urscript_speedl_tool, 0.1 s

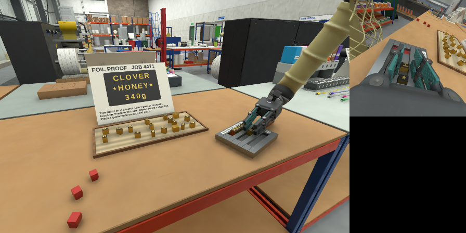R 287 293 540, -73 34 -59, -63 0 78, 27. Base. Camera 1210, 0 43 90, 100 0 0

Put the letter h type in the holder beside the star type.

speedl(in_tool([0.040, -0.002, -0.010, 0.00, -0.09, 0.02]), a=5)
rq_move(195)
set_base([0.000, 0.000, 0.00])
